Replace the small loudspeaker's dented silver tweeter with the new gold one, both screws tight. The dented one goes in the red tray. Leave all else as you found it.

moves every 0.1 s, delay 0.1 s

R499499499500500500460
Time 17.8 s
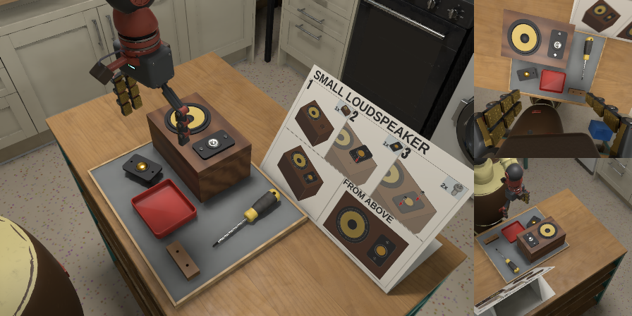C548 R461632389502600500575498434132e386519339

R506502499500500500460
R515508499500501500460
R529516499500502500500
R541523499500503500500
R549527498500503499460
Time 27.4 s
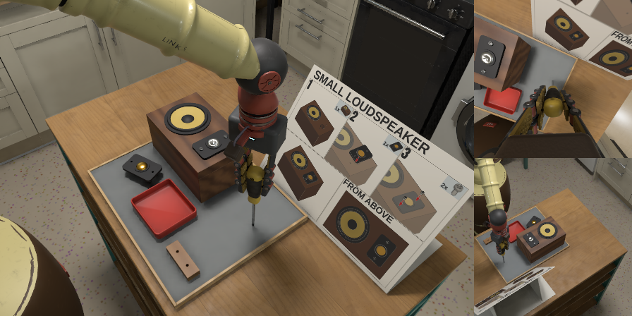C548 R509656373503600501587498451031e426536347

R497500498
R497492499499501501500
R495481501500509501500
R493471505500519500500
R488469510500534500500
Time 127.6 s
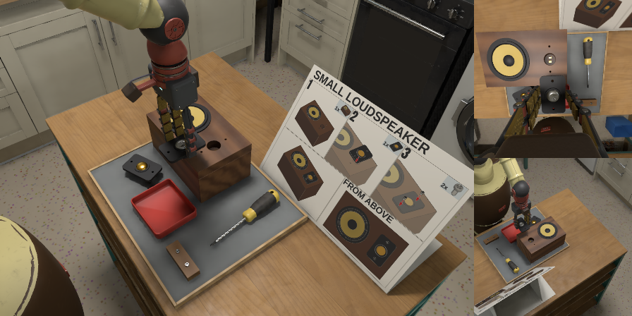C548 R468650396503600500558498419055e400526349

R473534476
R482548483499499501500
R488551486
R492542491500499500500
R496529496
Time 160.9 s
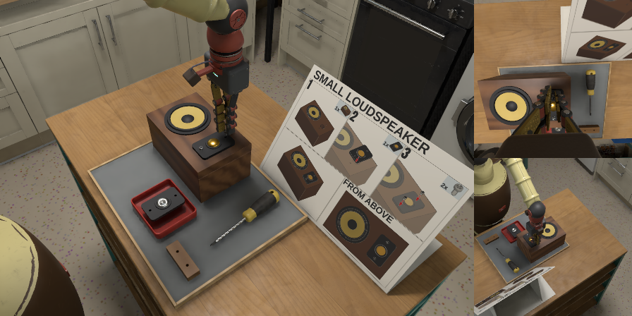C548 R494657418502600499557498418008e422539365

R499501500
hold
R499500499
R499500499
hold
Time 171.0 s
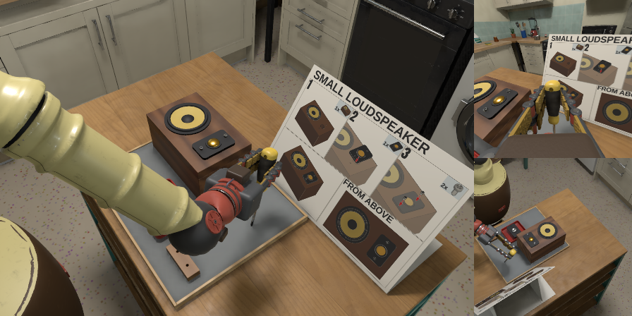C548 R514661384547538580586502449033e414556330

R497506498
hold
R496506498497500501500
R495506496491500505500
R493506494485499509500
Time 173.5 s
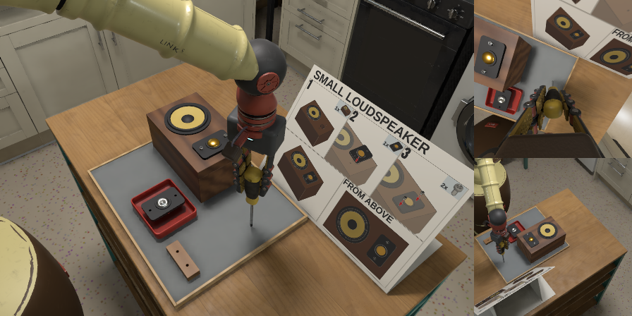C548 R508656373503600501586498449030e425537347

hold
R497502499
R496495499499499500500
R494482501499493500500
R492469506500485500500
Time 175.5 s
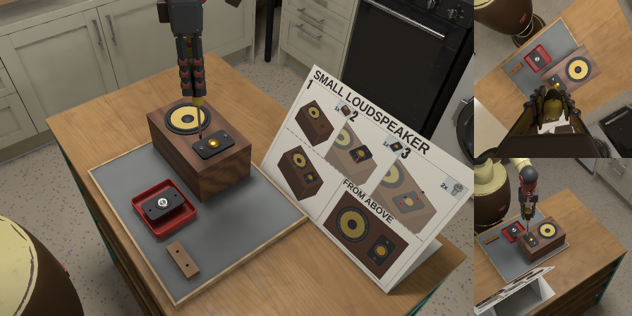C548 R485618407499600501498498600030e399524349

R500506499
R500502500
hold
R499499499
hold
hold
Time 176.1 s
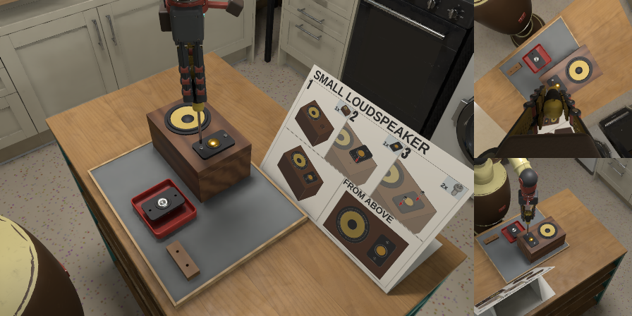C548 R485621407499600502498498600030e400524350

hold
R499501499
R498503499500501500500
R498505499
R499505499
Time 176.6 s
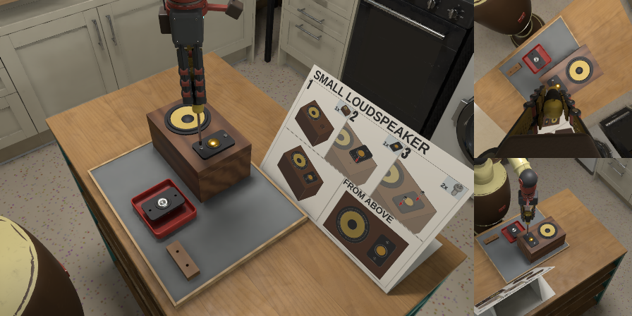C548 R485623407499600502499498600030e400525350

R499505499
R499504499
hold
R498501499
hold
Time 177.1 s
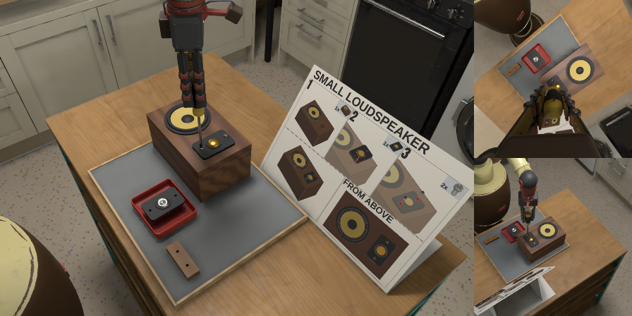C548 R485624407499600502499498600030e400525350

hold
R500501499500525501500
R500501500500550501500
R500501500500562500500
R500502500500562500500
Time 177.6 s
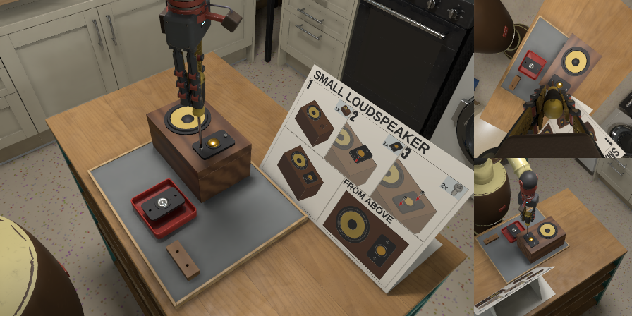C548 R485624406500600502542498591030e401525350

R500502500501563500500
R500501500501563500500
R500501500501563500500
R501501499501562500500
R501501499501562500500
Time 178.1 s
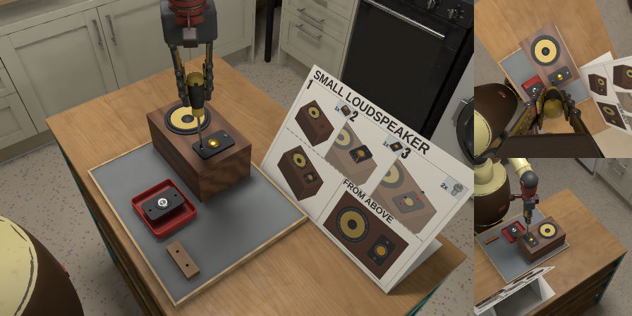C548 R481625405502600501600498501030e401525351

R501501498501563500500
R501501498501563500500
R501501498501563499500
R500501498501563499500
R500501498501563499500
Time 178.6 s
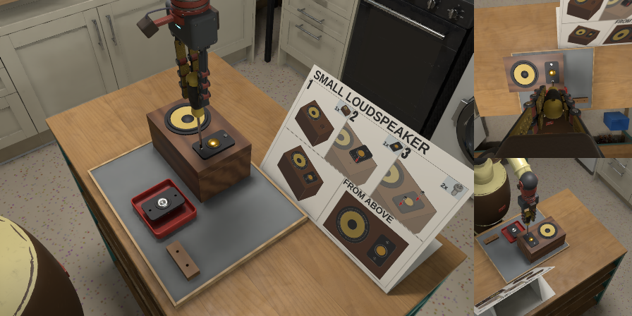C548 R480625408502600498545498411030e402525351

R499501497501563500500
R499501497501563500500
R498501497500562499500
R498501498500562499500
R498501498500563499500
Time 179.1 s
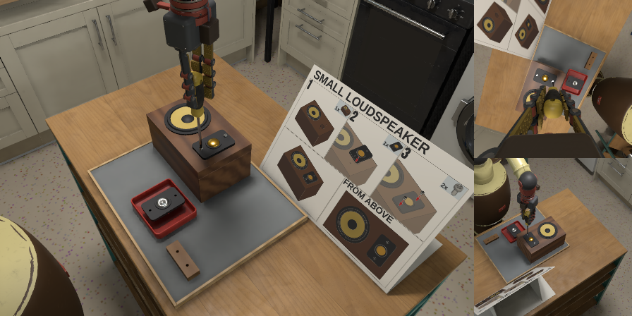C548 R481625410500600497440498420030e402525350

R498501498501563499500
R498501498501563499500
R498501499501559499500
R498497500500538499500
R499493500500511500500
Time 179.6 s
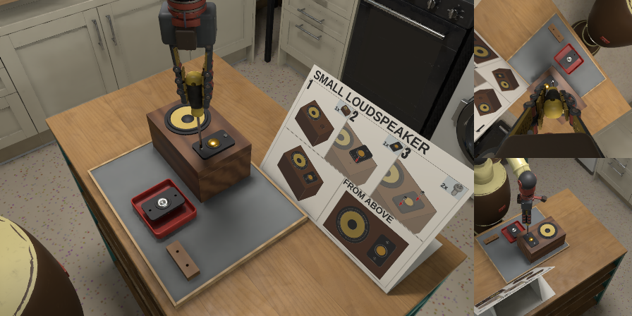C548 R483625410498600499401498514030e401525350

R500493499500479500500
R500495498501455500500
R500497498501443500500
R500497500500441500500
R501498500500441500500
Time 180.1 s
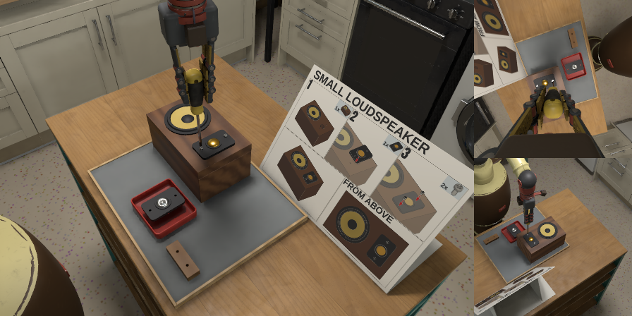C548 R482623411499600498410498457030e400524349

R500498501500441500500
R500498500500441500500
R499498500500440500500
R499498500500440500500
R499498501500441500500
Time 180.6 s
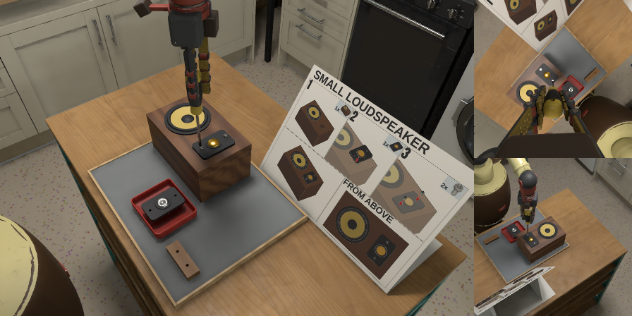C548 R479623409501600498494498400030e401525350

R500499501500441500500
R499499500500440500500
R499498500500440500500
R498498500500440500500
R498499500500441500500
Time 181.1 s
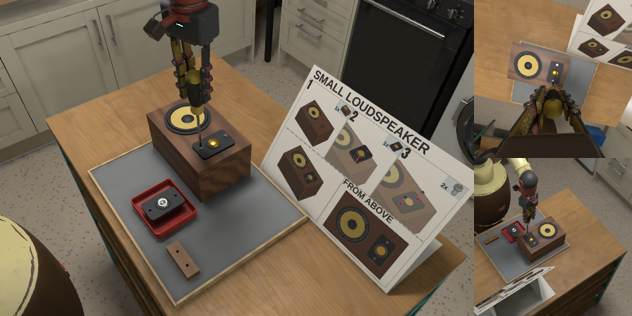C548 R480623406502600500585498447030e401525350

R498499499500441500500
R498499499500440500500
R498499499500440500500
R498499499500441500500
R498499498500441500500
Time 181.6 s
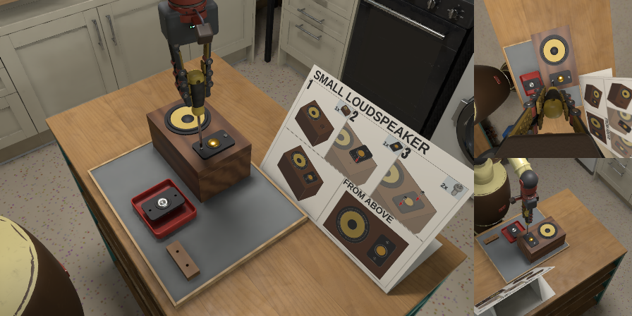C548 R483623405501600502587498549030e401525350

R498499498500440500500
R498500498501444500500
R498501499501464500500
R499503499500486500500
hold
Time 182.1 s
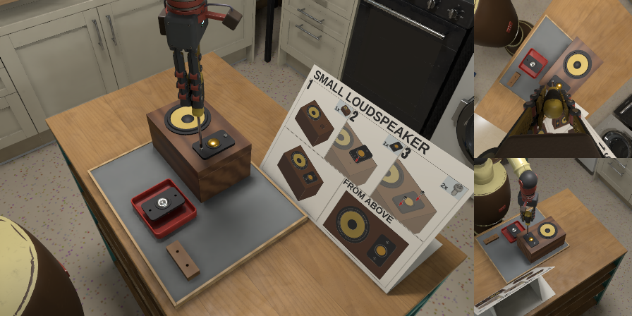C548 R484624407499600502521498598030e400525350

hold
hold
R499501500500524500500
R499501500500548500500
R499501501500559500500
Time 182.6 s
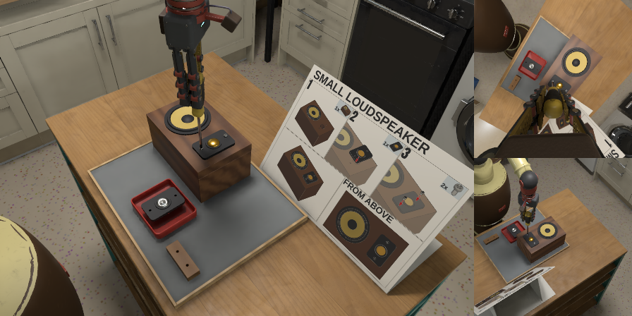C548 R484625406499600502540499591030e401525350

R500501500501560500500
R501501500501561500500
R501501500501561500500
R501501500501561500500
R502501499501561500500
